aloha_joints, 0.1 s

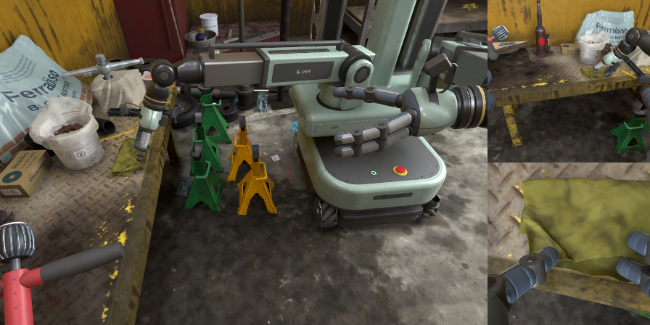R joints 76 97 146 10 -68 94, 248 -822 478, 28 -43 -86, -96 -18 -21, 54, tips 0 -17 146, 12 58 146, -12 49 141. L joints -29 106 244 76 -81 19, 540 -370 760, -27 -95 -18, -96 28 0, 126, tips 0 75 145, 12 -74 147, -12 -74 147. Torso joints 106. Camera 916 -546 1024, -73 3 -68, 8 100 -4
[-0.505, 1.857, 0.244, 1.335, -1.410, 0.325, 1.00, 0.000, 0.075, 0.145, 0.012, -0.074, 0.147, -0.012, -0.074, 0.147, 1.335, 1.699, 0.146, 0.180, -1.189, 1.648, 0.43, 0.000, -0.017, 0.146, 0.012, 0.058, 0.146, -0.012, 0.049, 0.141, 0.106]

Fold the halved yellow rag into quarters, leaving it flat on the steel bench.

[-0.506, 1.857, 0.244, 1.335, -1.410, 0.325, 1.00, 0.000, 0.075, 0.145, 0.012, -0.074, 0.147, -0.012, -0.074, 0.147, 1.295, 1.694, 0.153, 0.069, -1.207, 1.700, 0.43, 0.000, -0.017, 0.146, 0.012, 0.058, 0.146, -0.012, 0.049, 0.141, 0.106]
